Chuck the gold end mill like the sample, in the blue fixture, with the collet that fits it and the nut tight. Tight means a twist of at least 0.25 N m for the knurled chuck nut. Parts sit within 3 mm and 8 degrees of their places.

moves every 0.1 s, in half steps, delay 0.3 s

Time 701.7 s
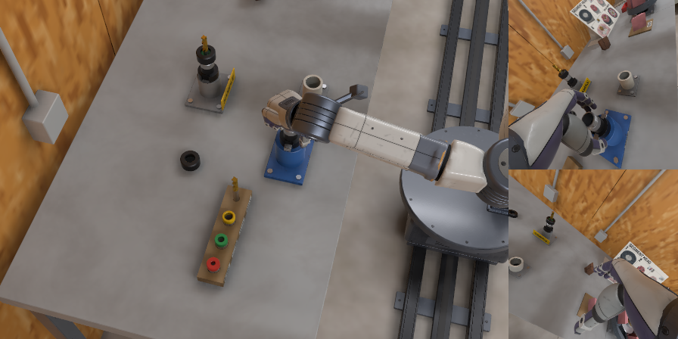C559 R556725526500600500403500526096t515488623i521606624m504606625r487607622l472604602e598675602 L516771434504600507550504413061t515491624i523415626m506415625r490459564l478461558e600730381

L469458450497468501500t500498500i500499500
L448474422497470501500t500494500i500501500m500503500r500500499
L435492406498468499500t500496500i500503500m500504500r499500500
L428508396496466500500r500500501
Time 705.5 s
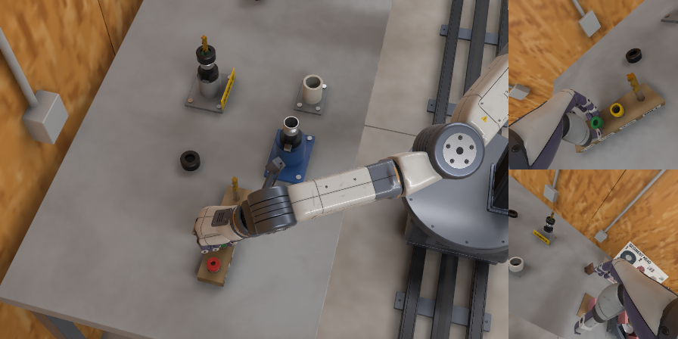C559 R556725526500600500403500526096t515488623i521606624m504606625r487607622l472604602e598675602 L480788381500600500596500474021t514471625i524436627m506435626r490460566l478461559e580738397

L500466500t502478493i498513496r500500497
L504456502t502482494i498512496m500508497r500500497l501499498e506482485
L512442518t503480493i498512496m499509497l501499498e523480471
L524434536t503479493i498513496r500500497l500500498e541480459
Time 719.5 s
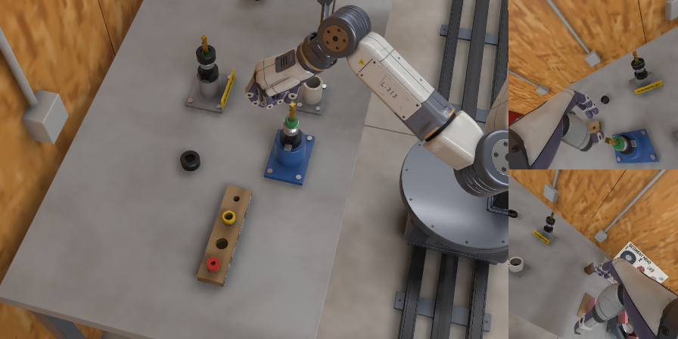C559 R556725526500600500403500526096t515488623i521606624m504606625r487607622l472604602e598675602 L505746433497600501600503505033t515477624i524429625m506429625r490459564l478460558e593727384

L432544498500460500500t500504500i500496500m500497500l501500501
L434548496500458500500i500498500r500501501
L436550497500458500500t500504500i500497500m500496500l501501501
L438550498498458499500
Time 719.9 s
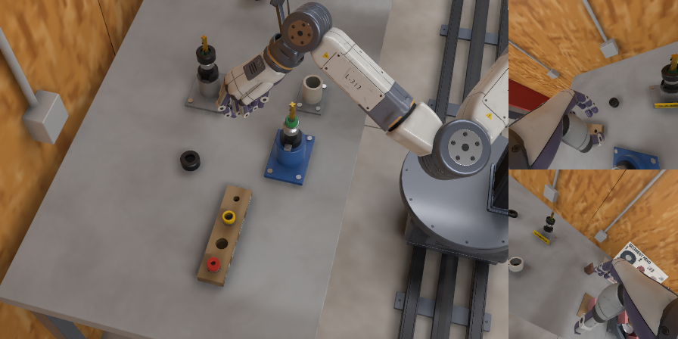C559 R556725526500600500403500526096t515488623i521606624m504606625r487607622l472604602e598675602 L491751433498600500595502531039t515480624i524426625m506426625r490459565l478460559e581734395

L439552496498458499500t500503500i500497500m500496500
L441554497498458499500m500498500
L442558498500460500500t501504500i500496500m500497500
L445560497500460500500
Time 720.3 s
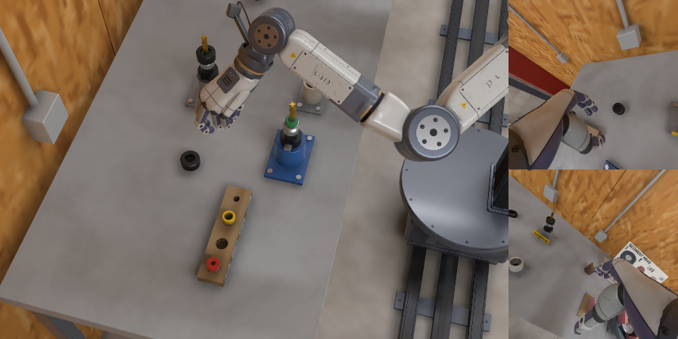C559 R556725526500600500403500526096t515488623i521606624m504606625r487607622l472604602e598675602 L479760432499600500583501556046t515484624i524423625m506422625r490460566l479461560e572738406

L447562497500460500500m500498500
L453562498498460499500t500501500
L460562498498462499500
L473552497497468501500
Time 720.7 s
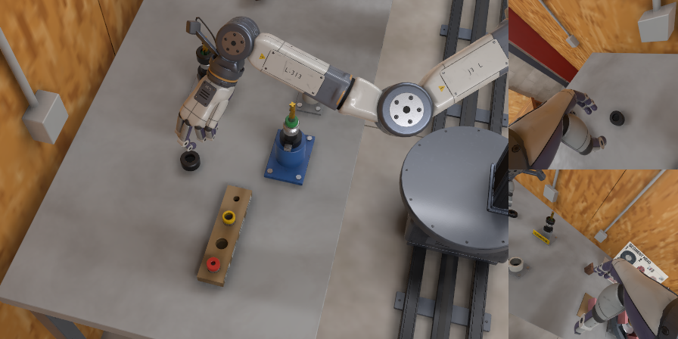C559 R556725526500600500403500526096t515488623i521606624m504606625r487607622l472604602e598675602 L469771432500600501565499576053t515487624i524419625m506419625r490460566l479461560e563739420

L484540498497476501500
L494522498
L498510499
hold
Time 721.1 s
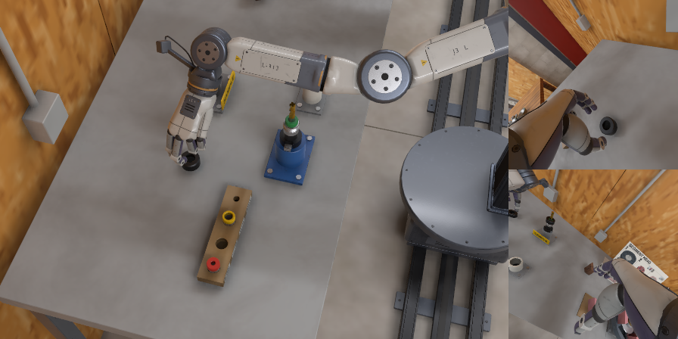C559 R556725526500600500403500526096t515488623i521606624m504606625r487607622l472604602e598675602 L462782432500600500546500589055t515488624i524419625m506418625r490460566l479461560e556736437

hold
hold
hold
L500510500
L500520500
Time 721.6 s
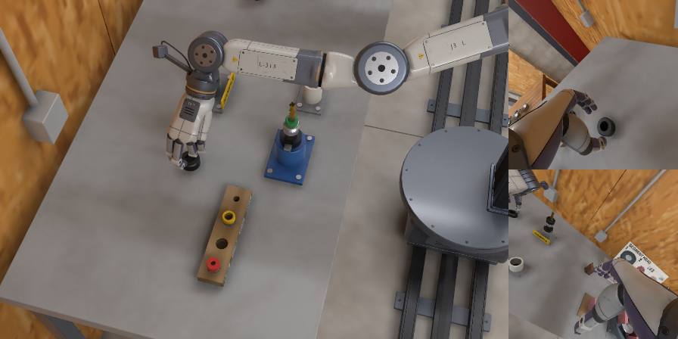C559 R556725526500600500403500526096t515488623i521606624m504606625r487607622l472604602e598675602 L461784432500600500543500590055t515488624i524419625m506418625r490460566l479461560e555735441

L500536500
L500544500
L500546500
L500536500
L499520502
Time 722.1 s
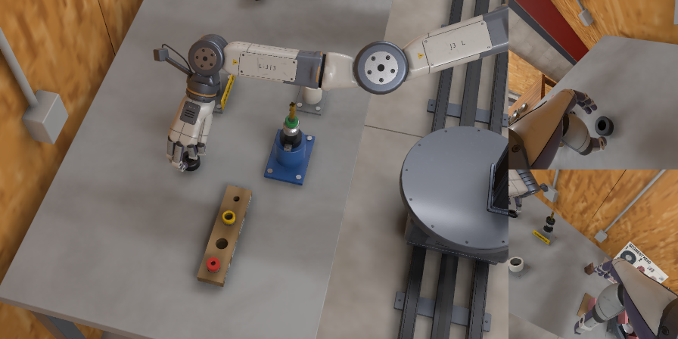C559 R556725526500600500403500526096t515488623i521606624m504606625r487607622l472604602e598675602 L461787432500600500543500590055t515488624i524419625m506418625r490460566l479461560e555736442

hold
hold
Lt500495500i500505500m500505500
hold
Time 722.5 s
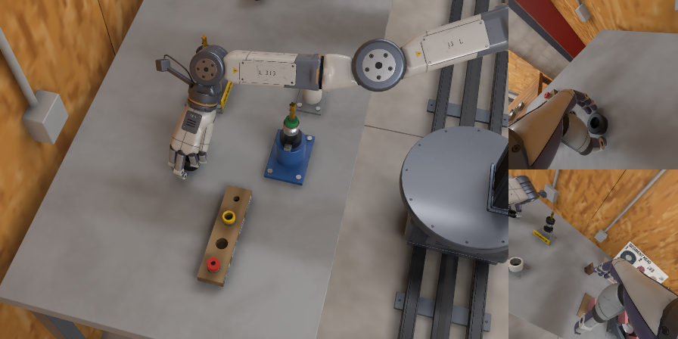C559 R556725526500600500403500526096t515488623i521606624m504606625r487607622l472604602e598675602 L461794432500600500543500590055t515488624i524419625m506418625r490460566l479461560e555737445

Lt500495500i500505500m500505500
Lt500496500i500505500m500505500
Lt500496500i500505500m500505500
Lt500496500i500505500m500505500
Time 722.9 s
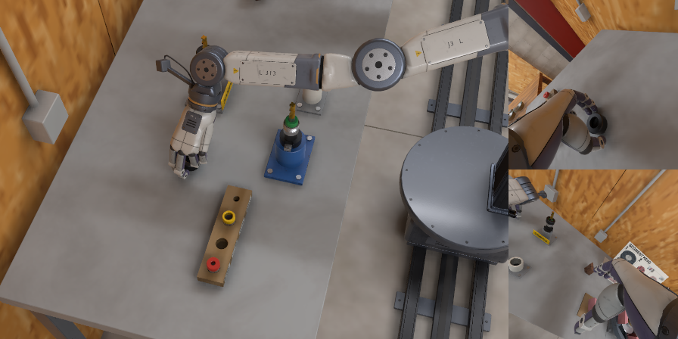C559 R556725526500600500403500526096t515488623i521606624m504606625r487607622l472604602e598675602 L461794432500600500543500590048t515485624i524422625m506422625r490460566l479461560e555737445

Lt500496500i500505500m500505500
Lt499500500i500501500m500501500
Lt500490498i499504499m500504498r500499498l500500499
Lt501480495i499508498m500508497r500500497l500500497
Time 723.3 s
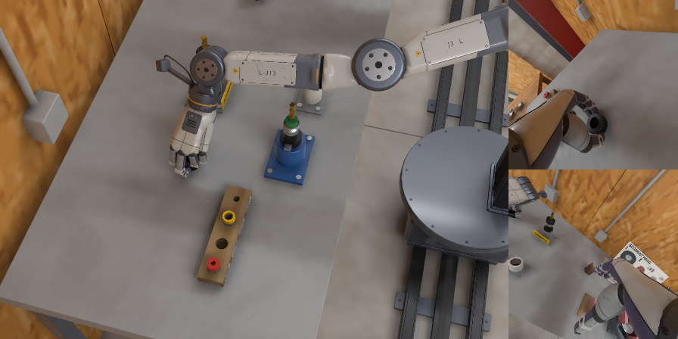C559 R556725526500600500403500526096t515488623i521606624m504606625r487607622l472604602e598675602 L461794432500600500543500590038t515481625i524428625m506427626r490460566l479461560e555737445

L500500500t502473493i499512497m499512496l501500497
L500492500t502475493r500500497
L503480499502498501500t502475493i498513497m499514496r500500497l501499497
L511456500502488501500m500514496r500500497
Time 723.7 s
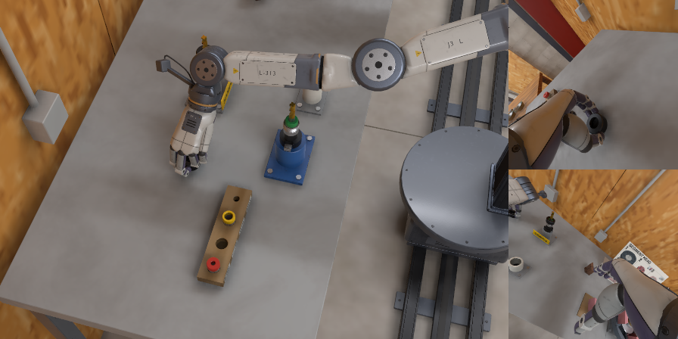C559 R556725526500600500403500526096t515488623i521606624m504606625r487607622l472604602e598675602 L461794432500600500543500590035t515479624i524429625m506428625r490460564l479461558e555737445

L523432501500476500500r500500497
L542412502500466500500r500500497l500500498
L559402503500460500500e508492454
L575400503501458498500r500499497l500500498e510492450
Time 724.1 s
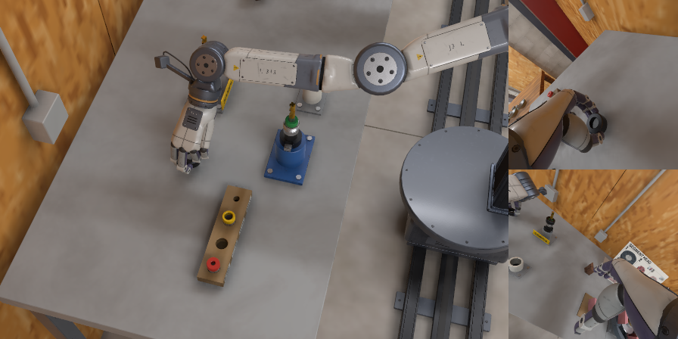C559 R556725526500600500403500526096t515488623i521606624m504606625r487607622l472604602e598675602 L462789432500600500539500592034t515478624i523429625m506429625r490460561l479460555e555737443

L576406506501458498500e506484459
L563424505501466498500e506458450
L545448506501476498500r499499499l500499499e503430445
L537466500499482497500e503414445
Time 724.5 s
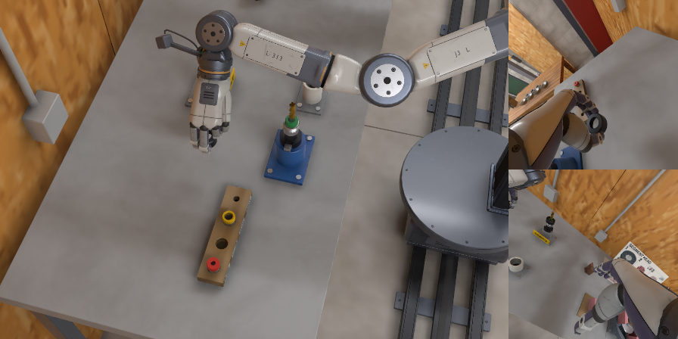C559 R556725526500600500403500526096t515488623i521606624m504606625r487607622l472604602e598675602 L474771432499600500514500599034t515479624i523429625m506429625r491460558l479460553e557736435

L535472499501484498500e503418456
L533470499501484498500r500498499l500499499e505424467
L539464501501482498500e506416470
Re500502500 L551452502501476498500e512400472
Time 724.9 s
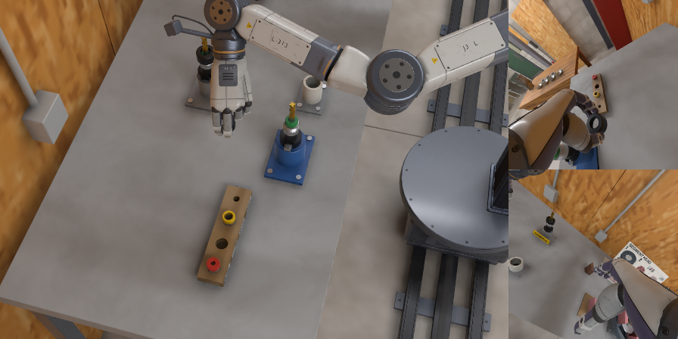C559 R556725526500600500403500526096t515488623i521606624m504606625r487607622l472604602e598675602 L483762433499600499498500600034t515479624i523429625m506429625r490459557l479459551e557726425

L566442502501470498500e518386473
L579434503503464499500e531380472
L592432504503460499500e539380475
L594442502501460498500e542396478
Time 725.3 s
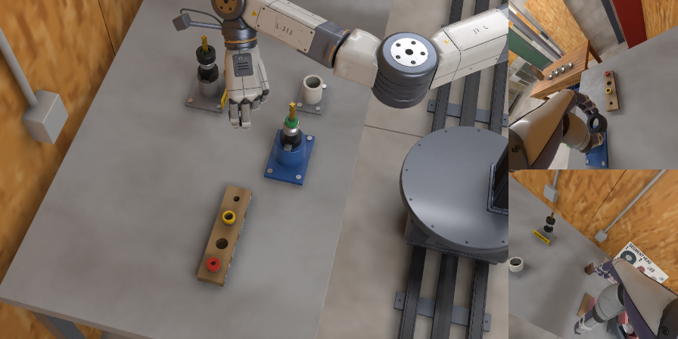C559 R556725526500600500403500526096t515488623i521606624m504606625r487607622l472604602e598675602 L491755433499600499485500599034t515479624i523429625m506429625r490457556l478458551e559710419

L590458503501464498500e538420481
L566484502502472496500e526456485
L540506502501480498500
L517516501501488498500
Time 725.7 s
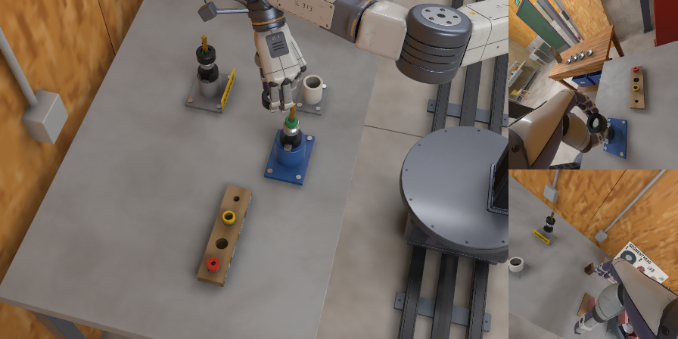C559 R556725526500600500403500526096t515488623i521606624m504606625r487607622l472604602e598675602 L508743434499600500461500592034t515479624i523429625m506429625r490457556l478458551e565689414

hold
hold
hold
L502498501
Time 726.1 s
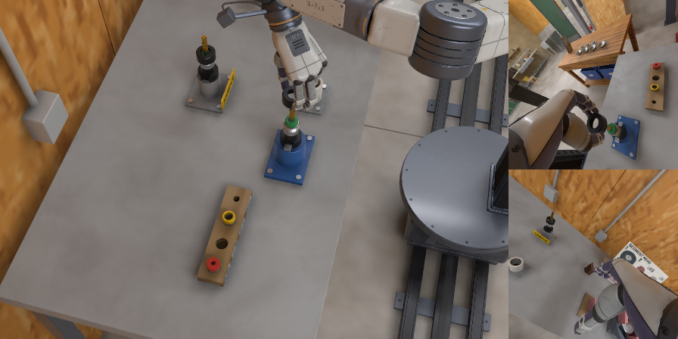C559 R556725526500600500403500526096t515488623i521606624m504606625r487607622l472604602e598675602 L515744434499600500451500587034t515479624i523429625m506429625r490457556l478458551e569684411

hold
L500502500t502473492i499514496m500514495
L498512499t502472492
L498524499
L498540499
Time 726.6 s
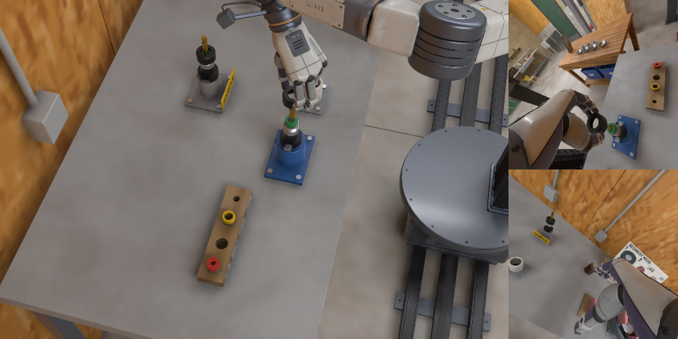C559 R556725526500600500403500526096t515488623i521606624m504606625r487607622l472604602e598675602 L515744434500600500450500587034t515479624i523429625m506429625r490457556l478458551e569684411

L498550499
L498558499
L501556498
L500546500e491514505
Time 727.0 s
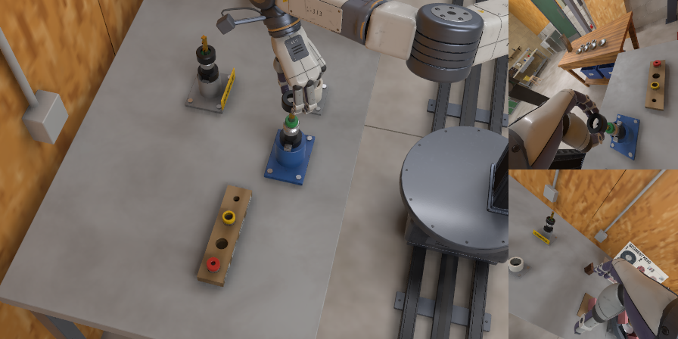C559 R556725526500600500403500526096t515488623i521606624m504606625r487607622l472604602e598675602 L515748434500600500450500587034t515479624i524430625m506429625r490457556l478458551e568685411

L500534500e493508506
L500518500
L502508501500506500500
L500502500500528500500t504472492
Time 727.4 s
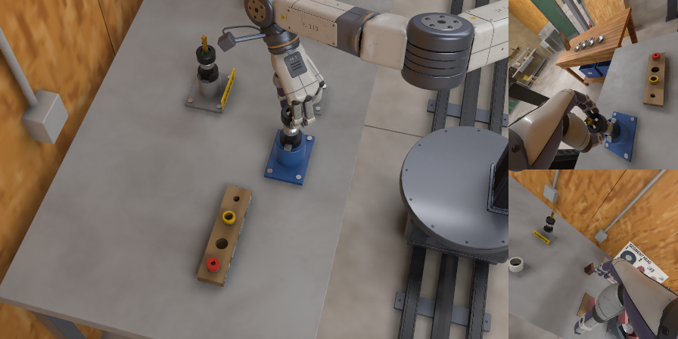C559 R556725526500600500403500526096t515488623i521606624m504606625r487607622l472604602e598675602 L515759434500600500450500587034t515479624i524430625m506429625r490457556l478458551e567690411

L500500500500556500500
L500500500500588500500e531488463
L499502502500610500500
L499502502500624500500e558526422
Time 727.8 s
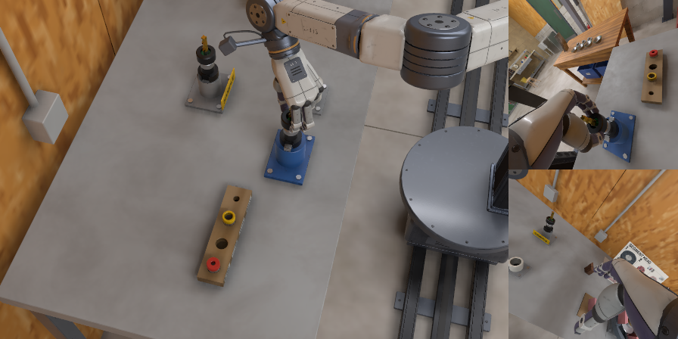C559 R556725526500600500403500526096t515488623i521606624m504606625r487607622l472604602e598675602 L515761434500600500456500590034t515479624i524430625m506429625r490457556l478458551e567690411

L500502504502628501500e572558406
L501502503502626501500
L501502503502626501500
L503502503502628501500
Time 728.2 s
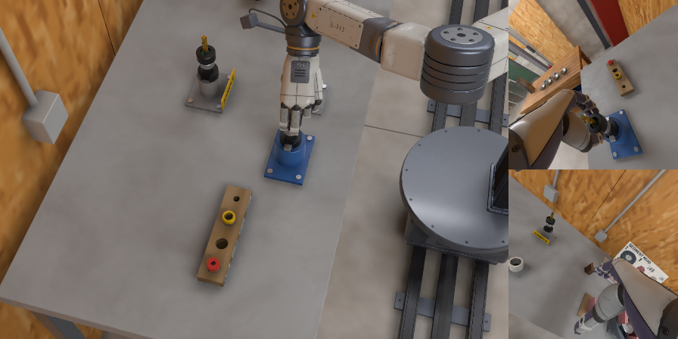C559 R556725526500600500403500526096t515488623i521606624m504606625r487607622l472604602e598675602 L515761434500600500520500598034t516478624i524430625m506429625r490457556l478458551e574690401

L503502503502626501500
L503502503502616501500
L504502502502606501500
L504502502502598501500
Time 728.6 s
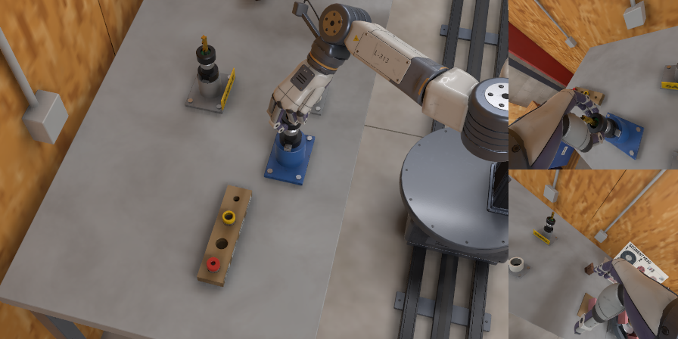C559 R556725526500600500403500526096t515488623i521606624m504606625r487607622l472604602e598675602 L515761434501600500580500560034t516478624i524430625m506429625r490457556l478458551e590701384

L502502501502594501500
L502502501503592499500
L503502499503590499500
L503502499503590499500
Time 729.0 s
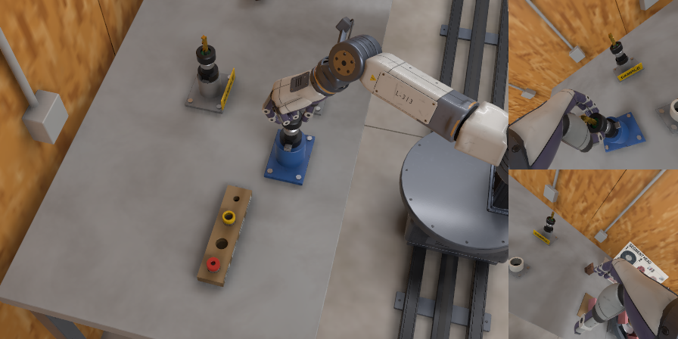C559 R556725526500600500403500526096t515488623i521606624m504606625r487607622l472604602e598675602 L515761434500600499599500489034t516478624i524430625m506429625r490457556l478458551e603709377

L503502499500592500500t501472491i497514496
L503502499500600500500
L503502499500610500500
L501502498500620500500
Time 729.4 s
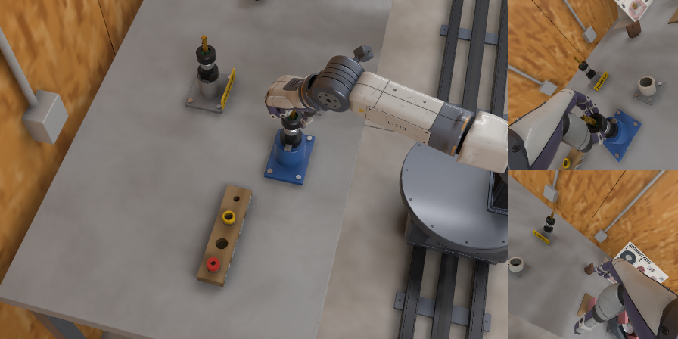C559 R556725526500600500403500526096t515488623i521606624m504606625r487607622l472604602e598675602 L515761434500600500570500429034t516478624i524430625m506429625r490457556l478458551e603709377

L501504498500624500500t502477494i499512497m501512496
L501504498500612500500t501491499i500504500m500505499
L501502498501594498500t500501500i500499500m500499500
L501502498499540497500t500502500i500497500m499497500
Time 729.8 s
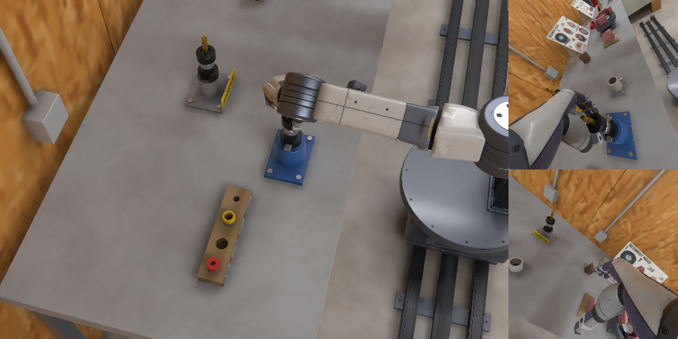C559 R556725526500600500403500526096t515488623i521606624m504606625r487607622l472604602e598675602 L516761434500600500518500402034t515478624i523430625m505429625r490457556l478458551e590706384

L501502498498482499500t500504500i500495500m500495500
L501502498497426501500t499504500i500493500m500494500r500501502l500501501e554502453
L503500499498394499500i500496500m501496500r500502506l500502505
L502498501500380500500i500498500r500501505l500502504
